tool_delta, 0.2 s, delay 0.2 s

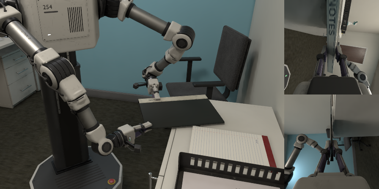R 28 613 925, 80 0 60, 0 100 0, 6. L 79 606 1149, 15 25 -96, 4 -97 -25, 25. Camera 623, 0 45 89, 100 -1 0

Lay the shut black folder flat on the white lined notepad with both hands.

R509460478501504499494 L493545511501496503475
